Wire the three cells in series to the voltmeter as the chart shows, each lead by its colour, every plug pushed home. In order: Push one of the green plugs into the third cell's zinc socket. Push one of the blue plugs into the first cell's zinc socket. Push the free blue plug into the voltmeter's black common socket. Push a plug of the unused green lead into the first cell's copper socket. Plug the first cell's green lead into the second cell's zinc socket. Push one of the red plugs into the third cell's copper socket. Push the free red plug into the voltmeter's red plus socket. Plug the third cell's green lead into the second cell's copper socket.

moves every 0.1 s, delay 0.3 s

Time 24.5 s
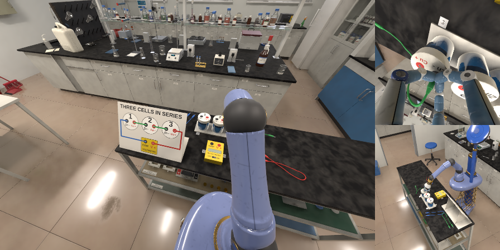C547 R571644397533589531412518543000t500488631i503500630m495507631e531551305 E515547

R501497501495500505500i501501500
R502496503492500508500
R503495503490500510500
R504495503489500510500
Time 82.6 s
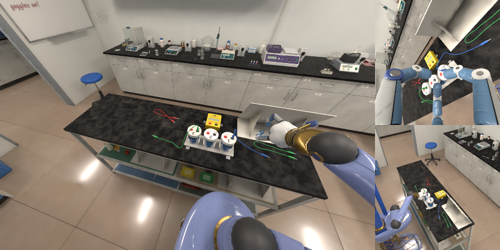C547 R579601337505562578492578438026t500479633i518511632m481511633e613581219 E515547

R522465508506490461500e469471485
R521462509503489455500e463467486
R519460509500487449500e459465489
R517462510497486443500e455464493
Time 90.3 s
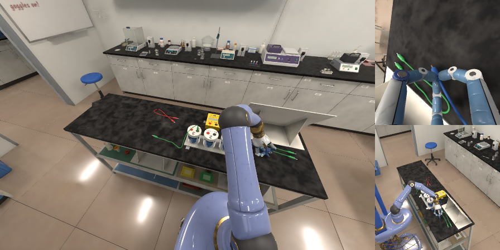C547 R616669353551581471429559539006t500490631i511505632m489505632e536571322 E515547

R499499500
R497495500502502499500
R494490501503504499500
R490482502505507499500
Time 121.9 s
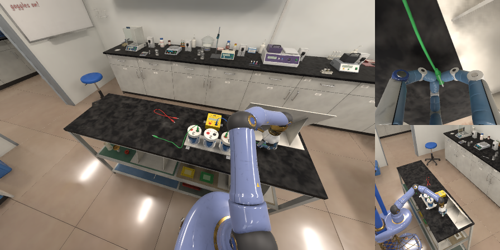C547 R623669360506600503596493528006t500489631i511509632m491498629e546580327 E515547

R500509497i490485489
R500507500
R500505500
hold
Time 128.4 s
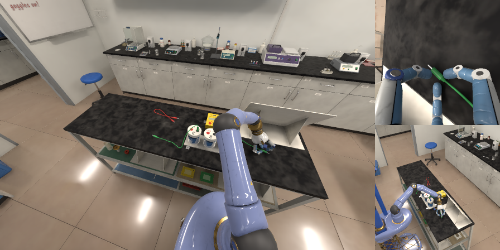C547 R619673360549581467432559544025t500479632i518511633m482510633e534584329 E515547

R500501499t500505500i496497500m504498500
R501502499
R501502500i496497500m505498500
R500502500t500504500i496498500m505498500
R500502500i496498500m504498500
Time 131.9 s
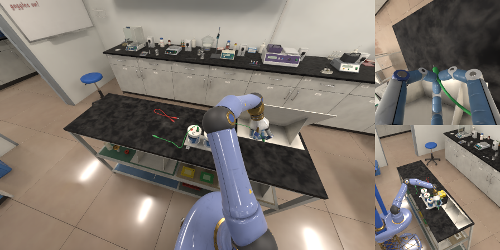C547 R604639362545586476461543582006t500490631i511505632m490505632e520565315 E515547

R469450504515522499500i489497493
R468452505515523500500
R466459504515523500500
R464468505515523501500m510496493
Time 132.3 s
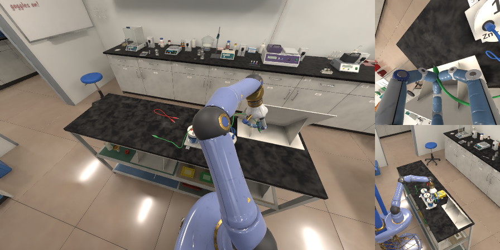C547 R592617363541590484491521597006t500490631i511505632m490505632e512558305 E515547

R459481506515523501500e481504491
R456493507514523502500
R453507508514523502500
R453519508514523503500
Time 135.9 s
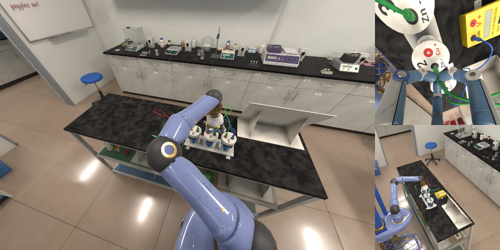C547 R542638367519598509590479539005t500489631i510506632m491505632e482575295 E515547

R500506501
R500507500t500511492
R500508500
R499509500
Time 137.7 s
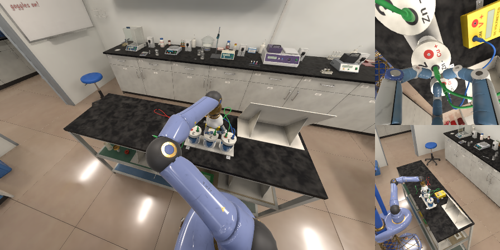C547 R542639367519598509590479539026t500479633i518510633m482510633e482575294 E515547

R492474484501513509500
R493472481502518512500
R496472477502523516500e509481489
R499473474501526519500
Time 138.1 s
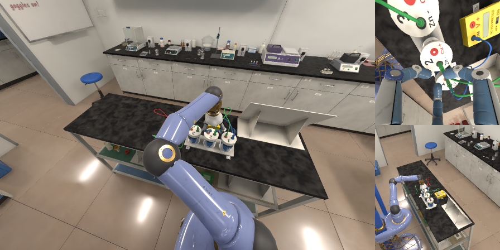C547 R538632364514599509593483534026t500479633i518510632m482511632e482572290 E515547

R500474474499528521500
R500476475498527520500
R501480479497523517500
R501484483497519514500
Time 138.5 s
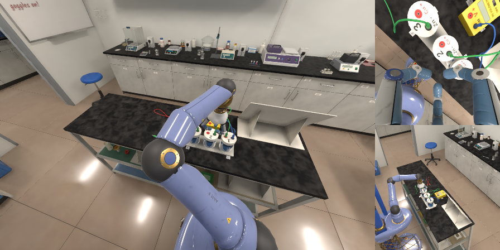C547 R535621354496599511600504503026t500479633i518510632m482511632e485563285 E515547

R501489488497513510500e505494499
R500493492498508507500
R500496497499504504500
hold
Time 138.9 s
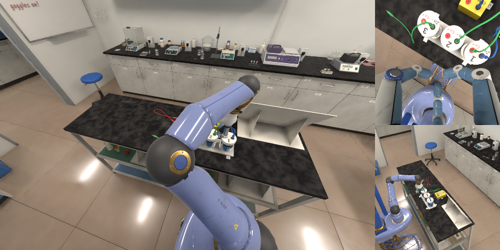C547 R533613345477596513592526472026t500479633i518510632m482511632e490556281 E515547

hold
hold
B500501500
B501506500
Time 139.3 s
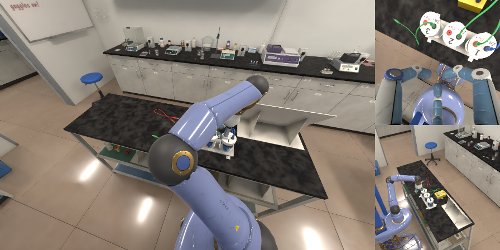C547 R533610342470594515586533462026t500479633i518510632m482511632e491555281 E515547

B501512500
B502518500
B503524499
R500500500 B503530499
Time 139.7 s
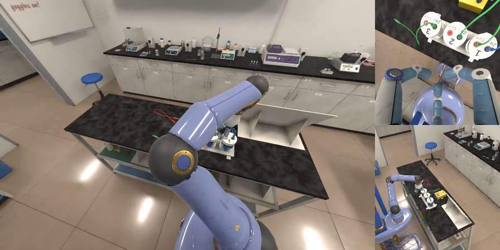C547 R533610342470594514586533462026t500479633i518510632m482511632e492555281 E515547

B503535499
B504540500
B505544499
B506547499
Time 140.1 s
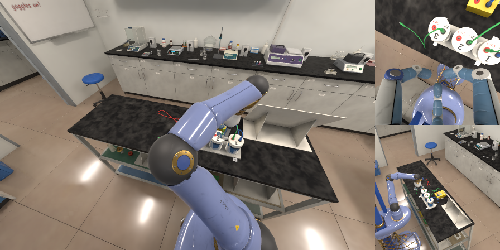C547 R533610342470594514586533462026t500479633i518510632m482511632e493555280 E515547

B506550499
B505553499
B505554499
B506554499
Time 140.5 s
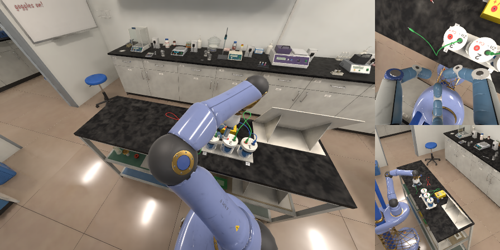C547 R533610342470594514586533462026t500479633i518510632m482511632e494555280 E515547

B506554499
B506554499
B506552499
B505549499
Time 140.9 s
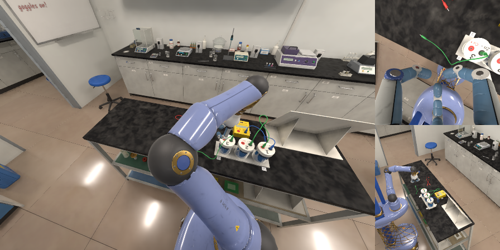C547 R533610342470594514586533462026t500479633i518510632m482511632e491555281 E515547

R501500500 B505545499
B504541499
B504537499
B504533500
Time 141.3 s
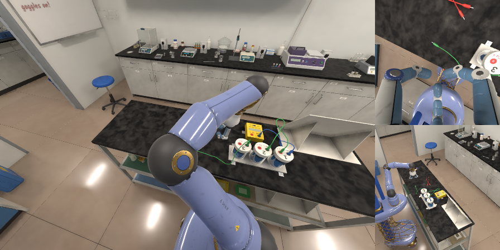C547 R533610342470594514586533462026t500479633i518510632m482511632e491555281 E515547

B503527500
B502521500
B501515500
B501508500
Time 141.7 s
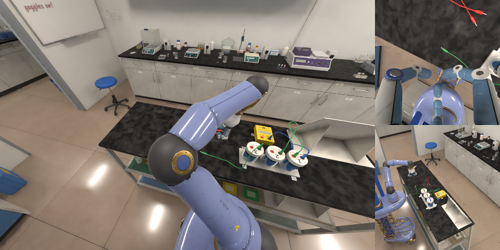C547 R533610342470594514586533462026t500479633i518510632m482511632e491555281 E515547

hold
hold
hold
hold
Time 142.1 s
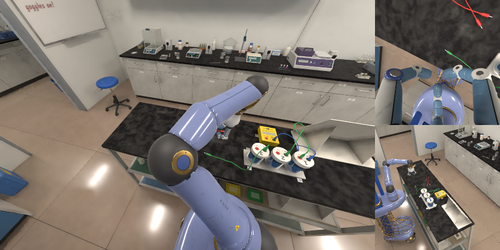C547 R533610342470594514586533462026t500479633i518510632m482511632e492555281 E515547

R501502502500497499500
R502504505501493497500
R503507508502488495500
R504509510502483493500
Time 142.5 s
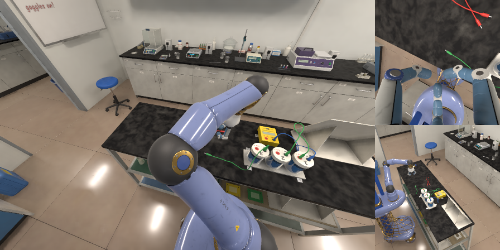C547 R533610342470594514586533462026t500479633i518510632m482511632e491555281 E515547

R506513514502476491500
R507516519503471490500
R508517521503468489500e504506515
R508518521502467489500
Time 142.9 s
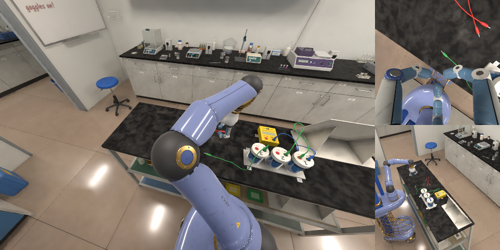C547 R535613345474596511593528478026t500479633i518510632m482511632e492555283 E515547

R509520521501466489500
R509520521500466489500e503510517
R509519521499466490500
R508519521497465490500
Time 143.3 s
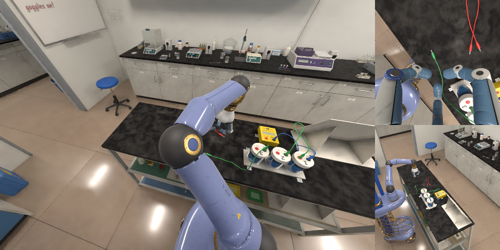C547 R540621356487599504595511529026t500479633i518510632m482511632e495557289 E515547

R509518521496465491500e503513519
R509519521495466492500
R508520521494466492500
R508519521493466492500
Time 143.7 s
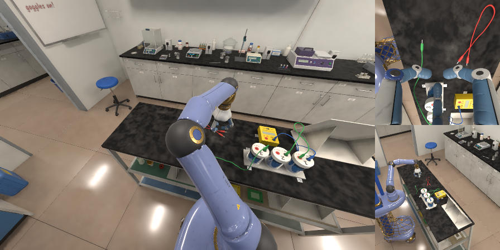C547 R545629366502600497569501572026t500479633i518510632m482511632e497562297 E515547

R509519521492466493500e505519519
R509519521490466493500
R508520521489466494500
R507519521488467494500
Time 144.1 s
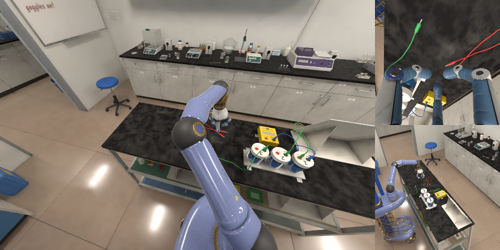C547 R548637375515599491531504595026t500479633i518510632m482511632e499568306 E515547

R508520520487468495500
R508520519486468495500
R509520520484468496500e512528520
R509519520483469496500
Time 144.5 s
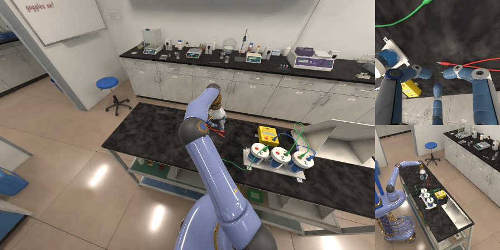C547 R551646387531594485478522595026t500479633i518510632m482511632e503577315 E515547

R509519520483470497500
R509517518484472497500
R507515515486477498500
R505513512489482498500
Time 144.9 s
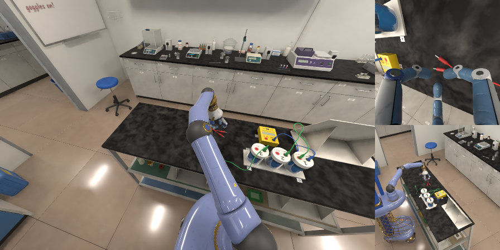C547 R554655396545587480441545567026t500479633i518510632m482511632e509589323 E515547

R504509509492487499500
R503505505495492499500
R502502503498496500500
R500501501
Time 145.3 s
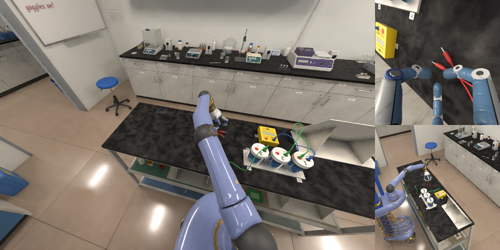C547 R556661401553582479427557537026t500479633i518510632m482511632e517600330 E515547

R499500500500500500500
hold
hold
R507502499500499500500
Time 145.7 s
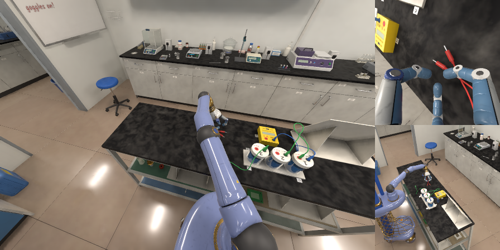C547 R556663403555581479424559529026t500479633i518510632m482511632e520604331 E515547

R515504498500497500500
R523507495500495500500
R529509493500495500500e490491495
R531510493500494500500
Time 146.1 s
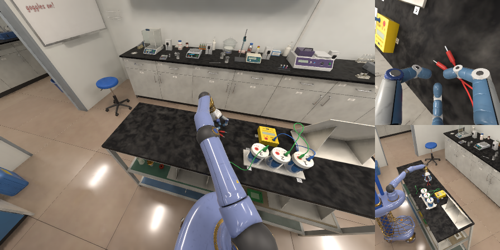C547 R558664403555581479424559528026t500479633i518510632m482511632e520603331 E515547

R529510495500494499500
R521511496
R512512497501498500500
R504512497
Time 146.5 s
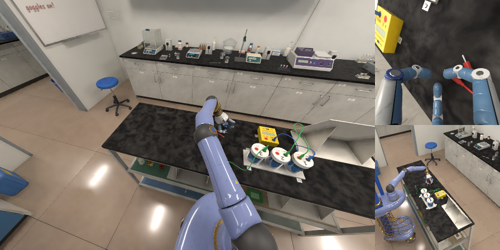C547 R570668400557581484422559521026t500479633i518510632m482511632e517600329 E515547

R498510497
R494506496
R492502496
R489500498
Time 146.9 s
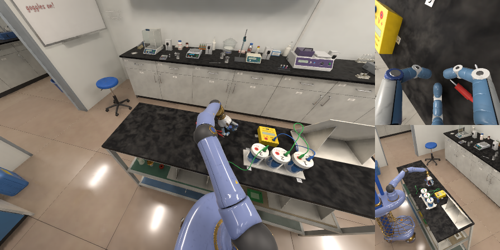C547 R574673399557581486422559520026t500479633i518510632m482511632e516600329 E515547

R487500502
R485500504
R485500503
R485500503
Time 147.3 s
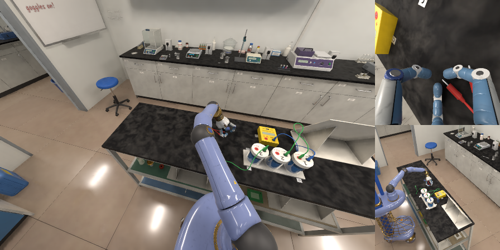C547 R570674398557581486422559520026t500479633i518510632m482511632e514599328 E515547

R486501504
R488501504
R490500503
R493500503
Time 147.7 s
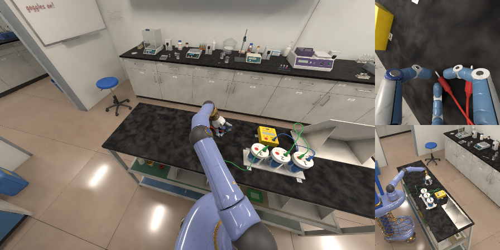C547 R565674399557581486422559520026t500479633i518510632m482511632e512601328 E515547

R496500502
R498500501
hold
R500500500
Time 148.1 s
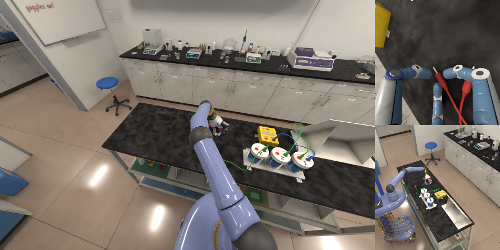C547 R560675401557581486422559520026t500479633i518510632m482511632e512602328 E515547

hold
hold
hold
R498500501500504500500i500501501
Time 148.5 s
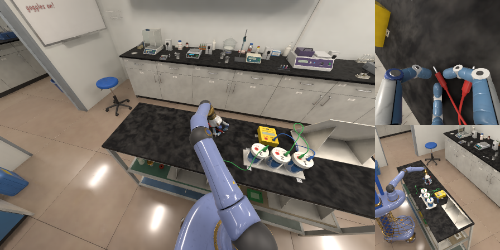C547 R560675401557581486422559520026t500479633i518510632m482511632e512603328 E515547

R497500502500508500500
R497500503500511500500i500501500
R497500504500512500500
R496501505500512500500
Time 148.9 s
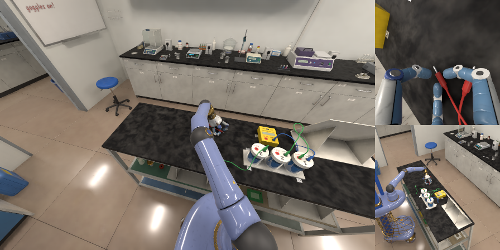C547 R560675401557581485422559522026t500479633i518510632m482511632e513603329 E515547

R497501501500510500500
R500501498499506500500e531523505
hold
hold
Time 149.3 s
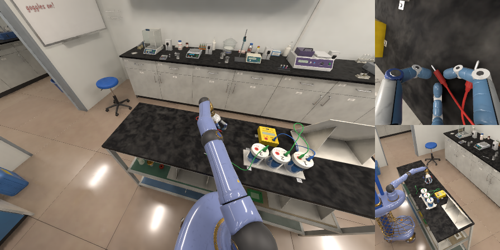C547 R558674403554581476427559534026t500479633i518511633m482511632e526613333 E515547

hold
hold
R500500501502501501500t500502500i499499500m501499500e489491499
R499499501504502502500t500504498i496497498m504497498
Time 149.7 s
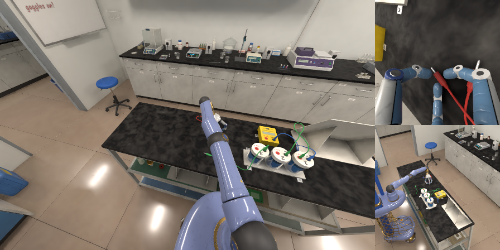C547 R558674402553580472429560537026t500479633i518511632m482511632e533618334 E515547

R496499502503502501500t500508496i489494494m510494494
R494498502t500512493i484491489m515491489
R497500502t500499501i501501502m499500502e514511502
Rt500498502i502501503m498501503
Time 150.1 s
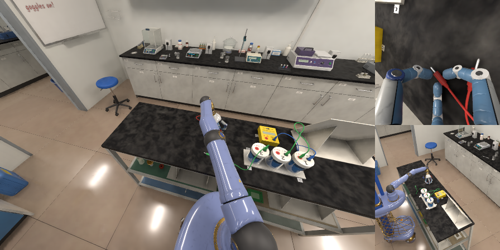C547 R558674403551582474429557540023t500480632i517510632m483510632e529614334 E515547

Rt500494505i508505507m493504507
Rm496503504
Ri505503503m496503504
Rm496504503
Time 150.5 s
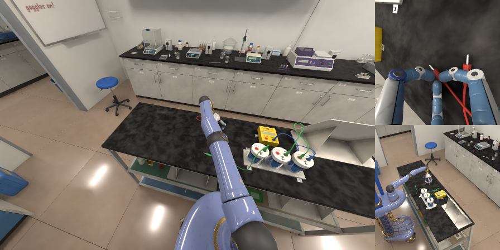C547 R556674404551582474429557541011t500485631i511506630m489506629e532617334 E515547

Rm497504503
Rm497505503
Rm500501501
Rm501499500
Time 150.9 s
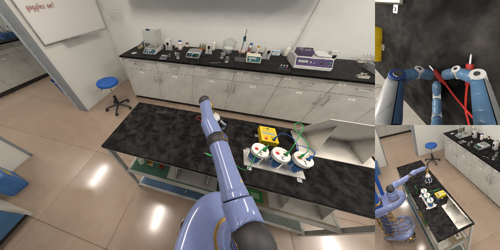C547 R556673404551582474429557541018t500483633i515509633m485507632e533617334 E515547

Rm502498499
Rt500503500i498500500m503498499
Rt500505500i495498500m505497499
Rt500505500
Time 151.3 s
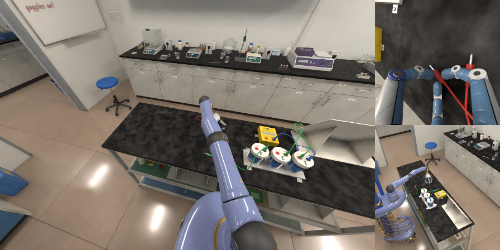C547 R556674403551582474429557541019t500483633i516508633m484509634e533617334 E515547

Rt500505500i495498500m505497500
Rt500505499i499500499m500500499
Rt500505500
Rt500505500m500501499
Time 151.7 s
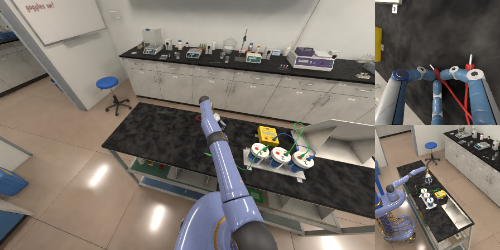C547 R556674403551582474429557541011t500487633i513507634m488507633e533617334 E515547

Rt500505500
Rt500500499i497498498m504499498
Rt500501497i494497496m506497496
Rt500500498
